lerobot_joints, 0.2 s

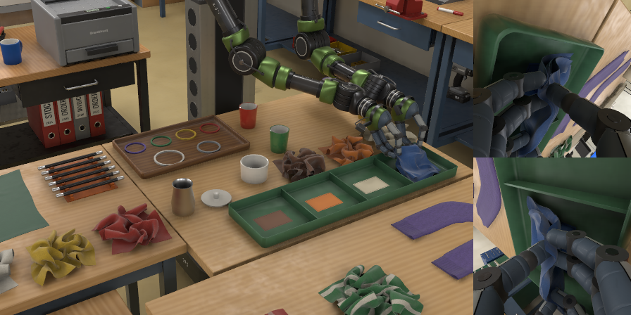R joints -38 24 58 -95 -30 -79, 698 133 59, 70 13 -70, -70 -6 -71, 0, tips 0 -8 145, 12 4 146, -12 4 147. L joints -1 5 86 -57 -11 -108, 699 224 60, 71 -5 -70, 68 30 67, 0, tips 0 3 144, 12 -14 144, -12 -9 147. Torso joints 636. Base. Camera 1860 -1159 1003, -73 46 -50, 52 85 1
{"right_j1.pos": -38.0, "right_j2.pos": 23.9, "right_j3.pos": 58.2, "right_j4.pos": -94.7, "right_j5.pos": -30.1, "right_j6.pos": -79.4, "right_grip.pos": 0, "right_thumb_x.pos": 0.0, "right_thumb_y.pos": -8.4, "right_thumb_z.pos": 144.6, "right_index_x.pos": 11.5, "right_index_y.pos": 3.7, "right_index_z.pos": 145.8, "right_middle_x.pos": -11.5, "right_middle_y.pos": 3.6, "right_middle_z.pos": 147.0, "left_j1.pos": -0.9, "left_j2.pos": 4.6, "left_j3.pos": 85.5, "left_j4.pos": -56.9, "left_j5.pos": -11.3, "left_j6.pos": -108.1, "left_grip.pos": 0, "left_thumb_x.pos": 0.0, "left_thumb_y.pos": 2.8, "left_thumb_z.pos": 143.5, "left_index_x.pos": 11.5, "left_index_y.pos": -14.2, "left_index_z.pos": 144.0, "left_middle_x.pos": -11.5, "left_middle_y.pos": -9.3, "left_middle_z.pos": 147.0, "t1.pos": 636.4, "forward.pos": 0.0, "left.pos": 0.0, "turn_left.pos": 0.0}

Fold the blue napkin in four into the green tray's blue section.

{"right_j1.pos": -37.5, "right_j2.pos": 24.4, "right_j3.pos": 59.9, "right_j4.pos": -79.2, "right_j5.pos": -29.5, "right_j6.pos": -93.4, "right_grip.pos": 0, "right_thumb_x.pos": 0.0, "right_thumb_y.pos": 7.3, "right_thumb_z.pos": 136.8, "right_index_x.pos": 11.5, "right_index_y.pos": -7.5, "right_index_z.pos": 140.3, "right_middle_x.pos": -11.5, "right_middle_y.pos": -10.6, "right_middle_z.pos": 140.2, "left_j1.pos": -1.0, "left_j2.pos": 5.5, "left_j3.pos": 86.8, "left_j4.pos": -34.4, "left_j5.pos": -17.1, "left_j6.pos": -131.2, "left_grip.pos": 0, "left_thumb_x.pos": 0.0, "left_thumb_y.pos": -9.8, "left_thumb_z.pos": 137.2, "left_index_x.pos": 11.5, "left_index_y.pos": -9.9, "left_index_z.pos": 142.8, "left_middle_x.pos": -11.5, "left_middle_y.pos": 6.8, "left_middle_z.pos": 140.0, "t1.pos": 636.4, "forward.pos": -0.1, "left.pos": 0.1, "turn_left.pos": 0.0}
